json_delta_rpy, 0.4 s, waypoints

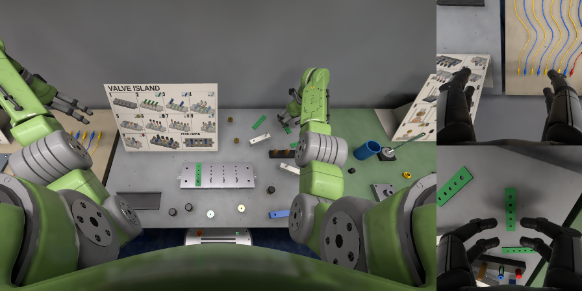R 592 -334 48, 0 1 -100, 28 -96 -1, 34, tips 18 -25 130, 18 25 130, -18 25 131, -18 -24 131. L 466 515 259, 0 0 -100, 0 100 0, 126, tips 18 74 147, 18 -74 147, -18 -74 147, -18 74 147. Base. Head 0 62. Camera 99 1 748, 47 0 -88, 0 -100 0

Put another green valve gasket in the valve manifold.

{"right": {"position": {"x": 3.3, "y": -2.3, "z": -51.8}, "rotation": {"roll": -0.5, "pitch": -0.2, "yaw": -0.1}, "thumb": {"thumb_x": 0.0, "thumb_y": 0.9, "thumb_z": 0.0}, "index": {"index_x": 0.0, "index_y": 0.1, "index_z": -0.1}, "middle": {"middle_x": 0.0, "middle_y": 0.3, "middle_z": -0.1}, "ring": {"ring_x": 0.0, "ring_y": -0.1, "ring_z": -0.1}}, "left": {"position": {"x": -0.4, "y": 0.0, "z": 0.0}}, "base": {"forward": 0.1, "left": 0.0, "turn_left": 0.0}, "head": {"pan": 0.0, "tilt": -0.1}}
